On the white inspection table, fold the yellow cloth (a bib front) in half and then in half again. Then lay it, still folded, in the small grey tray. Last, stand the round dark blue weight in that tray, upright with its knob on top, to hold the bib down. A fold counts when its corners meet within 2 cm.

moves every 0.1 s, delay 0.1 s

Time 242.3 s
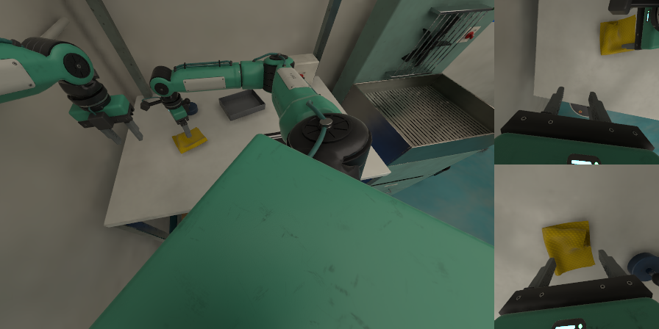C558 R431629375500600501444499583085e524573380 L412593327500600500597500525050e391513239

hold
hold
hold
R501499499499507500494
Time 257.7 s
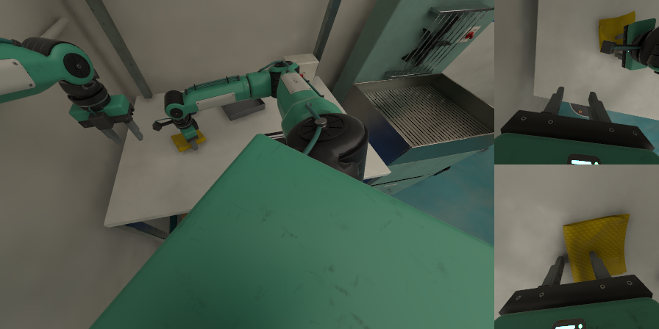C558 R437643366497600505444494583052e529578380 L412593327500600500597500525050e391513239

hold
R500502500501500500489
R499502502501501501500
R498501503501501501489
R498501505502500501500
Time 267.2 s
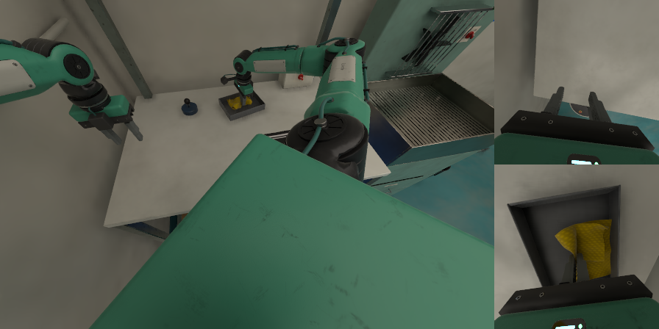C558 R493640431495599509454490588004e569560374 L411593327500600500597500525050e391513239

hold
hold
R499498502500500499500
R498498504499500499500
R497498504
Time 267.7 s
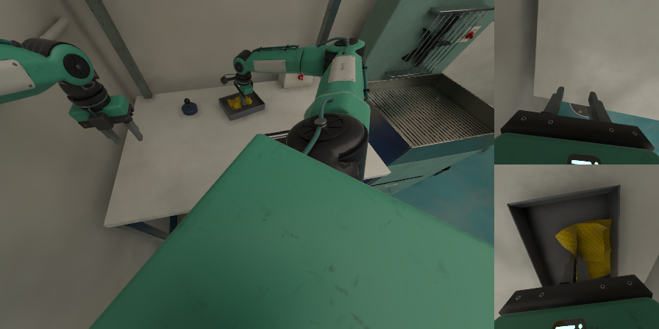C558 R493639432495599509454490588004e568561374 L411593327500600500597500525050e391513239

R498498504
R499498502
hold
hold
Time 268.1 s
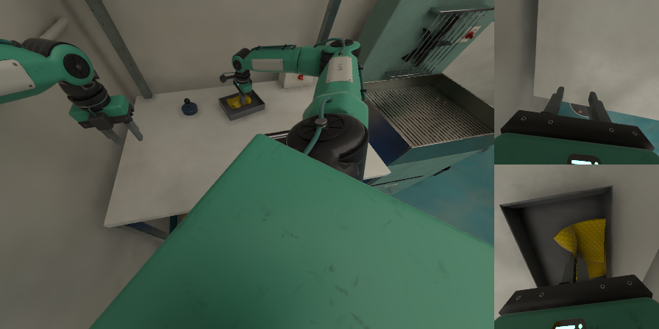C558 R492639434496600508454491588004e566561375 L411593327500600500597500525050e391513239

hold
hold
R501499501500498500500
R502499502500496500500
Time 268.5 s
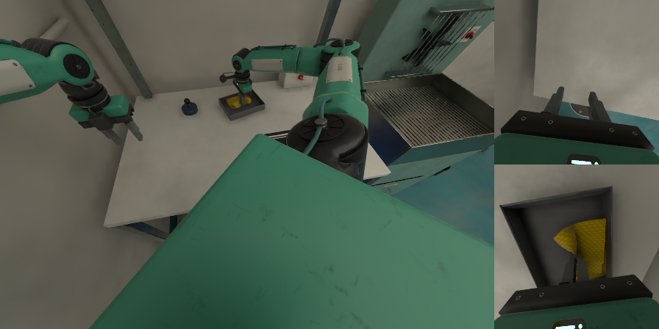C558 R492639434496600508454491588004e566561375 L411593327500600500597500525050e391513239

R502499503500496500500
R502498503501497500500
R501498501501498500500
hold
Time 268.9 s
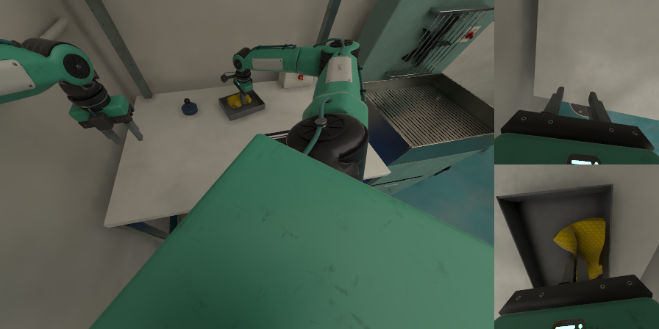C558 R492639436495600509449490585004e566562375 L411593327500600500597500525050e391513239

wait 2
R500500498
R501500498
R502500495
R504499493
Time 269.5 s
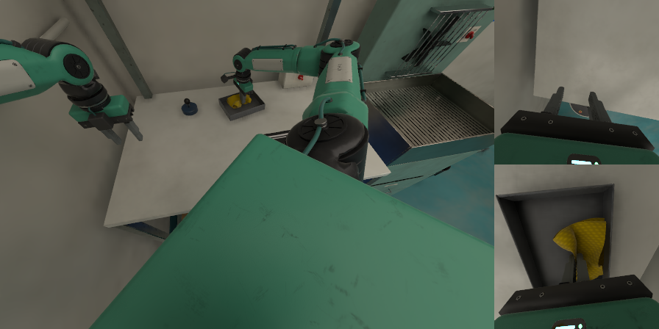C558 R492639436495600509449490585004e566562375 L411593327500600500597500525050e391513239

R505499491
R505499491
R503499493
hold
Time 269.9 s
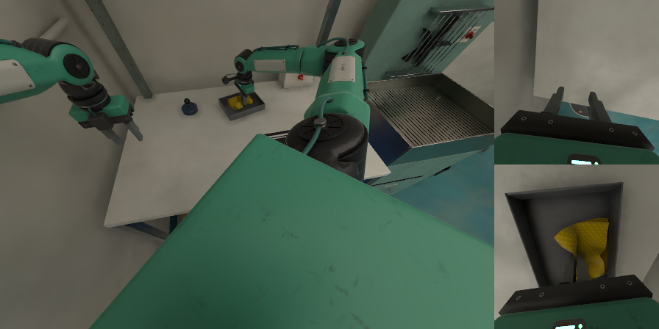C558 R494640433495599509449490585004e569560374 L411593327500600500597500525050e391513239

hold
hold
R501498495499501500500
R502498490
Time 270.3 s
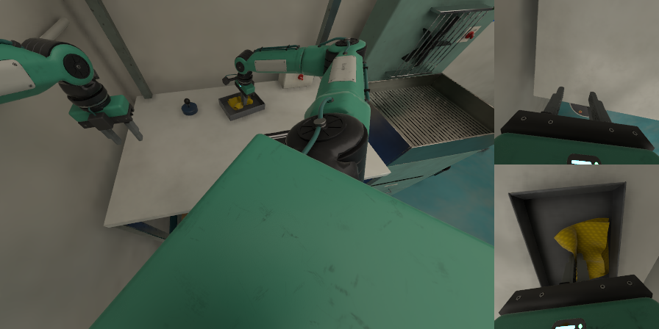C558 R494640432495600509449490585004e569560374 L411593327500600500597500525050e391513239

R504498487500502500500
R504498487500503500500
R503498487500503500500
R502498489500502500500
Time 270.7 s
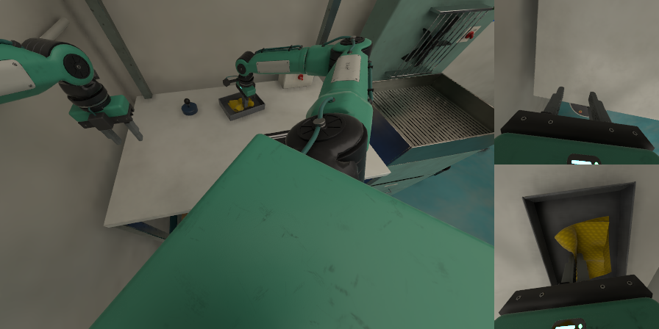C558 R495639427495600508452490587004e572559373 L411593327500600500597500525050e391513239

R502498493
hold
hold
hold
R500499499500501500511
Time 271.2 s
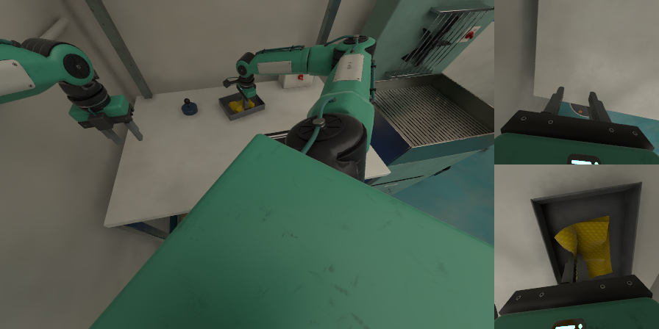C558 R496639425496600509453490588004e574558372 L411593327500600500597500525050e391513239

R501500499500502500524
hold
hold
R500496499
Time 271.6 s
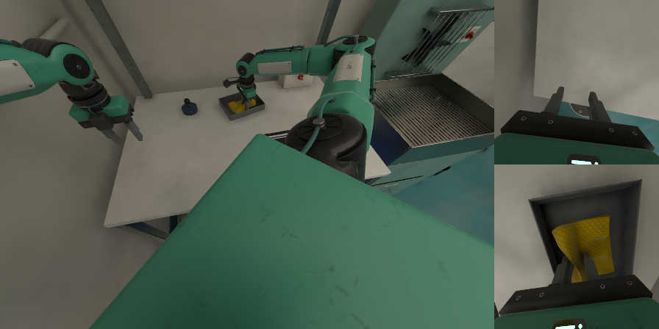C558 R496640425496600508454491589028e573558372 L411593327500600500597500525050e391513239

R500492499500500501505
R500485499
R500478500500500500513
R497474504
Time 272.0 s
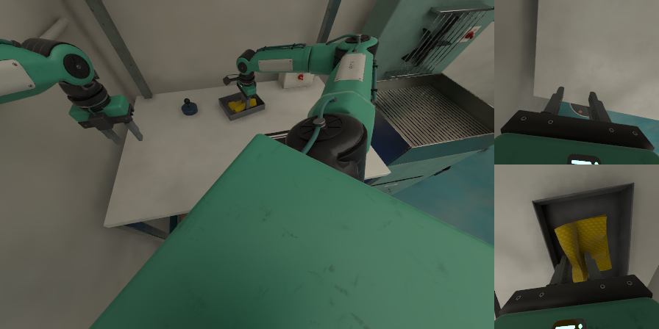C558 R496636426495600508455490589042e574558372 L411593327500600500597500525050e391513239

R494474510500500500524
R490479519
R488486523
R491492515
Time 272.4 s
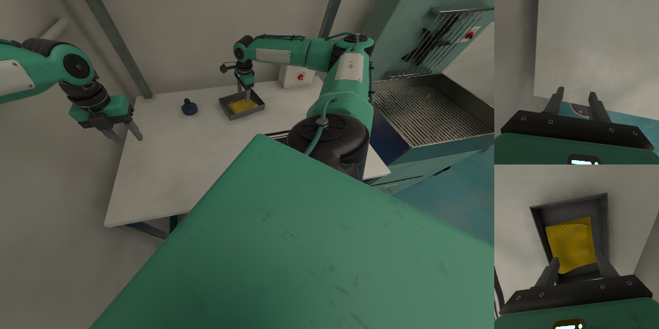C558 R493626432495600508455490589070e572558373 L411593327500600500597500525050e391513239

R497496505
hold
hold
R499500498500507500496
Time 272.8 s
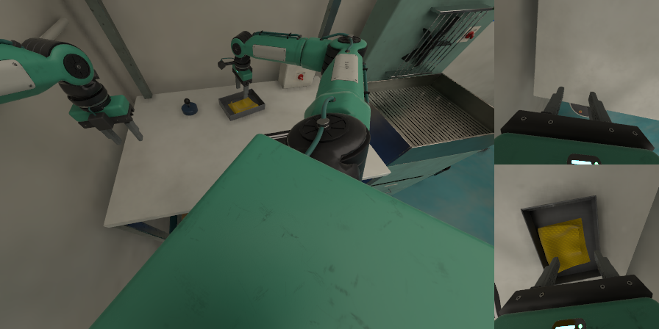C558 R492625435495600508455490589070e568559375 L411593327500600500597500525050e391513239

R497501499499514500491
R497501499498517500500
R498501499498518500495
R498500499499518501500
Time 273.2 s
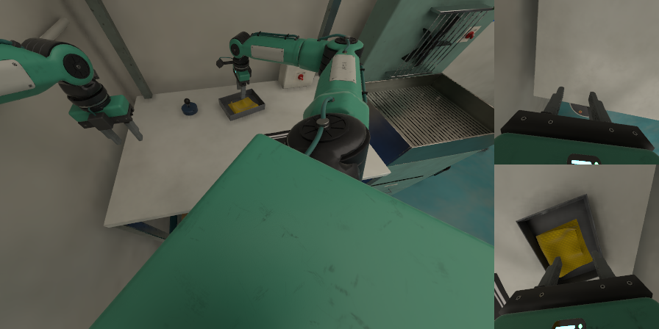C558 R491626435496600507473493596055e567560375 L411593327500600500597500525050e391513239

R498500499499517501496
R498500499498517501500
R497501499498517500495
R497501499498517500500
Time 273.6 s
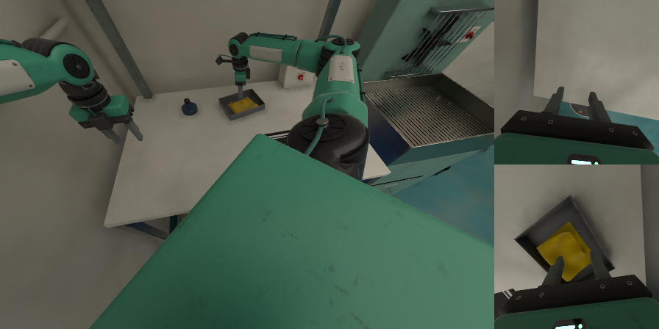C558 R490627435497600505499495600046e565561376 L411593327500600500597500525050e391513239

R497501499498517500495
R498500499499518501500e493499503
R498500499499518501495
R498500499499517501500
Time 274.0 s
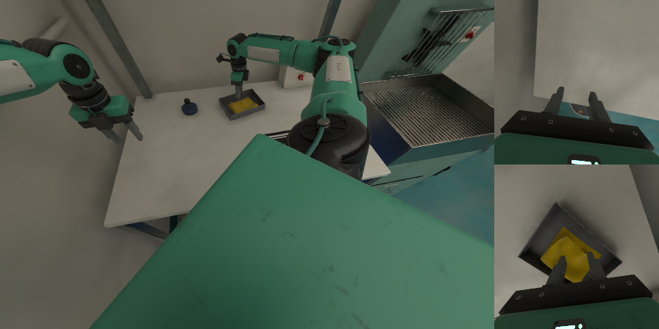C558 R488628435497600503525498597036e563561376 L411593327500600500597500525050e391513239

R497501499498517500496
R497500499498517500500
R497500499498517501495
R498500499499517501500
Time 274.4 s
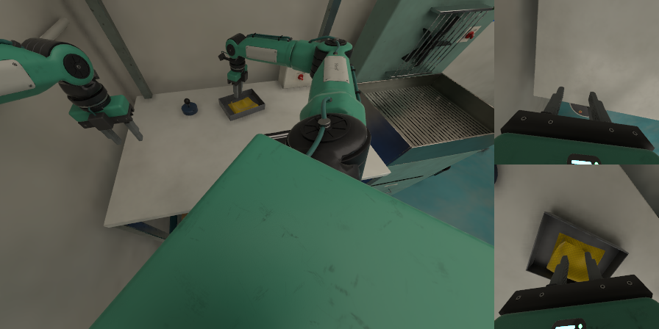C558 R487629435497600501548501588028e561562377 L411593327500600500597500525050e391513239

R498500499499517501495
R497501499498517500500
R497501499498517500495
R497501499498518501500
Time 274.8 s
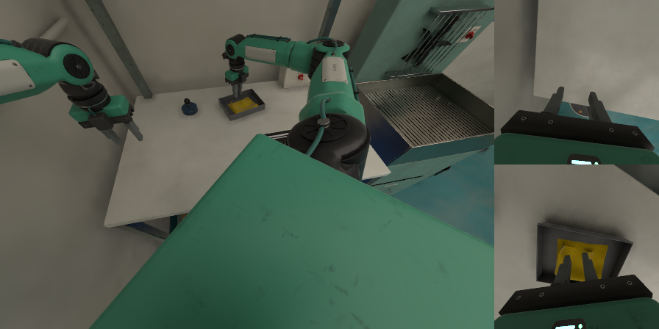C558 R486629436496600499569503572018e560563377 L411593327500600500597500525050e391513239

R498501499499518501495
R498500499499517501500
R497502499498516500500
R498511499499510500500
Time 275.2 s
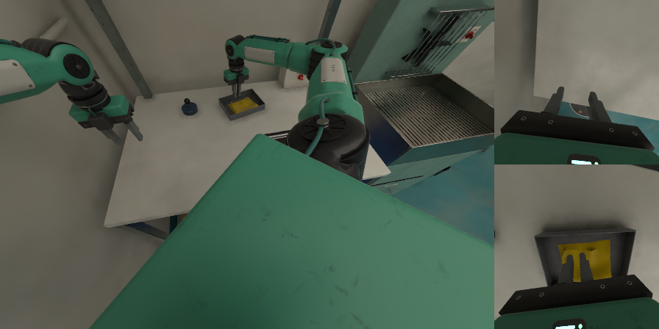C558 R485630436494600498585506552013e559563378 L411593327500600500597500525050e391513239

R500520499
R501521498
R500517498
R500511498
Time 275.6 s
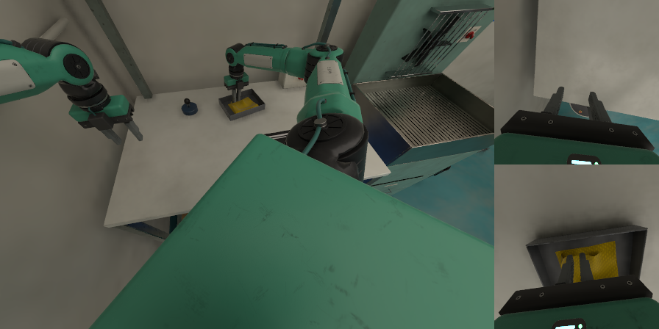C558 R484638436495600497588506547013e557566378 L411593327500600500597500525050e391513239

R501507499
R501502499
hold
hold
R500500499500500500509
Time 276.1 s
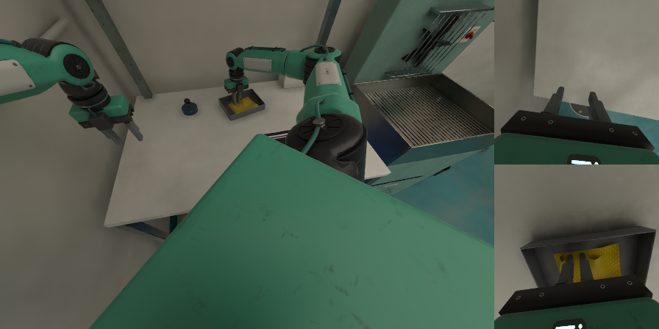C558 R484641436494600497588506547013e557567378 L411593327500600500597500525050e391513239

R498500498
R497499497500501499512
R496499497
R496500497501500499509
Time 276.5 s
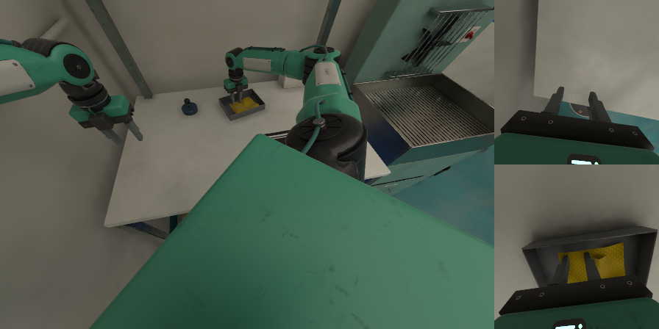C558 R484641436495600497588505546030e556567378 L411593327500600500597500525050e391513239

R495499496
R495499496500500499508
R495499496500500499500
R496500496
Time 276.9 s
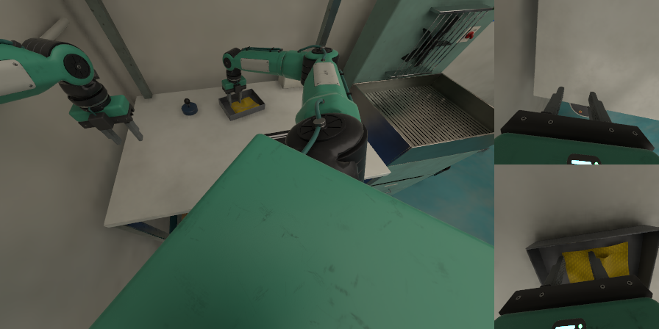C558 R482641435497600498589504546047e554568378 L411593327500600500597500525050e391513239

R498499497
R499499498
hold
hold
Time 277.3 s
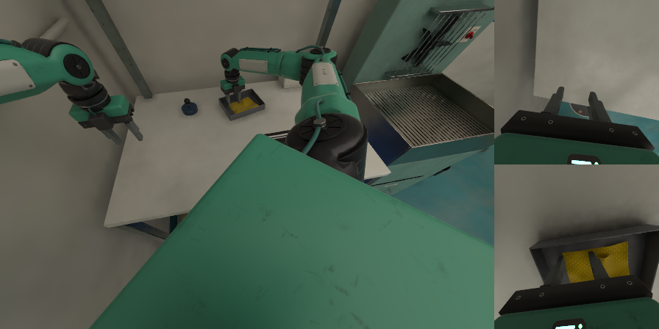C558 R481641434497600498589503546047e554568378 L411593327500600500597500525050e391513239

R500492499
R500484499500500500508
R501471499
R500461498501500500520
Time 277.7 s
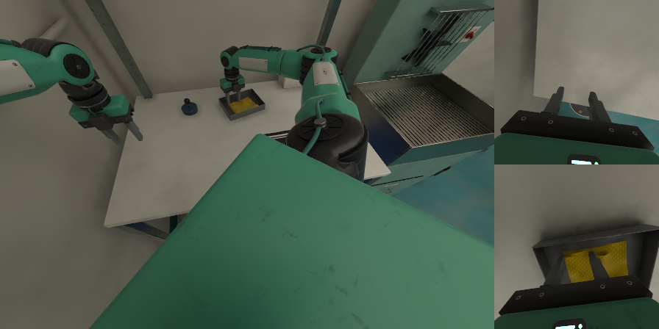C558 R481639434498600498589503546055e554567378 L411593327500600500597500525050e391513239

R498457497
R497460496500500500500
R497475497
R499490499
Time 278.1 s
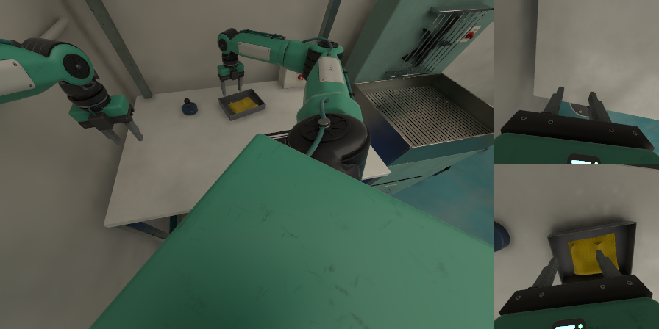C558 R480622433497600499589503546075e556563379 L411593327500600500597500525050e391513239

hold
hold
R487496495500499500500
R472493491500497500500
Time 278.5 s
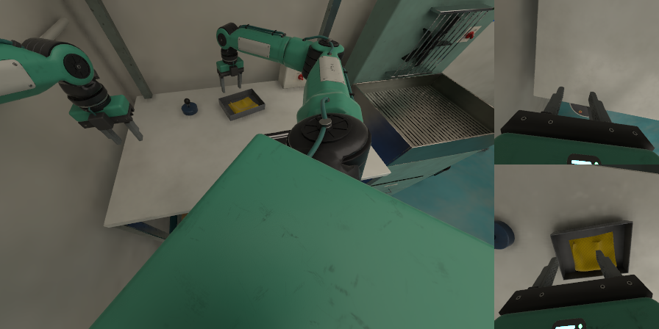C558 R480620433497600498589503546075e556563378 L412593327500600500597500525050e391513239

R459490488501496499500
R453489487501495499500e460502507
R450489486501495499500
R451489486501495500500
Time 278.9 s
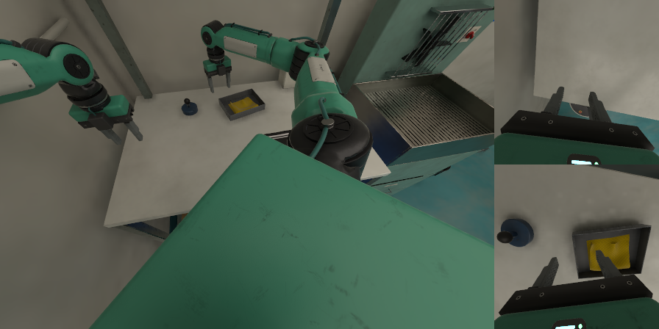C558 R464617430498600499586502551075e544564381 L411593327500600500597500525050e391513239

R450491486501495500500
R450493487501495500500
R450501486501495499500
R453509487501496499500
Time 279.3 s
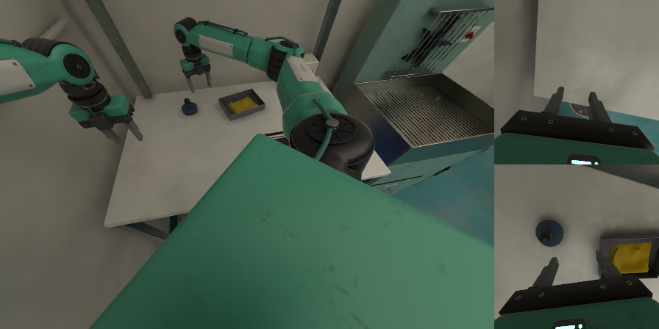C558 R443614424499600499582501557075e525565382 L412593327500600500597500525050e391513239

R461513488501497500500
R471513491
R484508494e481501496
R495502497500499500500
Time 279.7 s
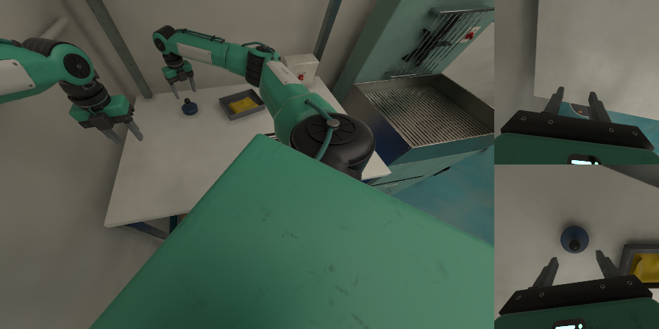C558 R426619420500600500579500561075e510568379 L412593327500600500597500525050e391513239

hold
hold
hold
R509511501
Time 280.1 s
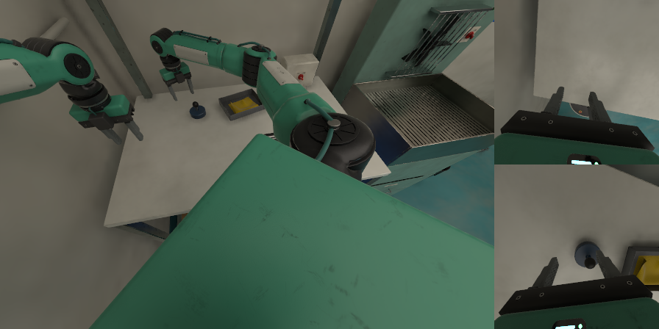C558 R424620420500600500579500562075e508567379 L412593327500600500597500525050e391513239

R517523502500501501487
R515529502
R506527500500500500493
R500521498
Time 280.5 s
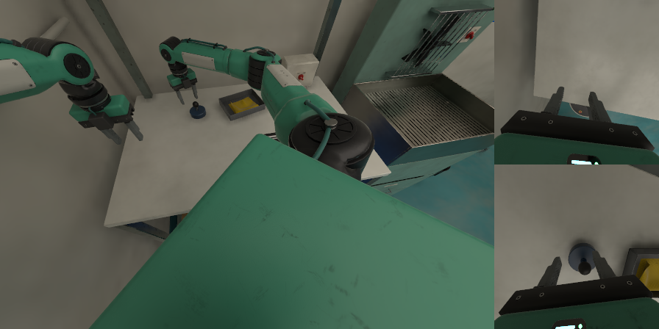C558 R429628421499600500579501561062e512570379 L412593327500600500597500525050e391513239

R499513498
R500505498
hold
hold
